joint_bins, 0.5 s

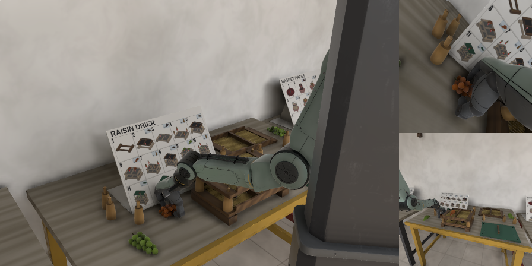R joints -59 11 66 -16 -44 17, 389 458 4, 6 -9 -99, 67 74 -3, 33, tips 21 21 133, 21 92 134, 8 53 89, -13 49 79. Torso joints 789. Base. Camera -660 245 782, 91 10 -41, 11 -99 1

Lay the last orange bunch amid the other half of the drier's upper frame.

128 129 123 127 132 130 52 128 131 126 129 121 127 128 128 128 128 128 128 128 128 128 128
